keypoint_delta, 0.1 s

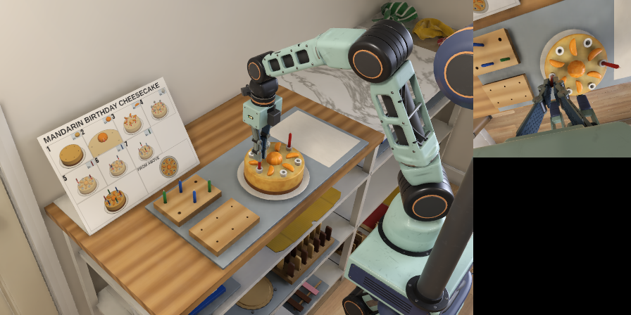R 77 868 1041, 0 100 0, 68 0 73, 8. Base. Camera 1016, 1 65 76, 100 -1 0

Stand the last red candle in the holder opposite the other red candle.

R500503500505499506495499494 B500500500
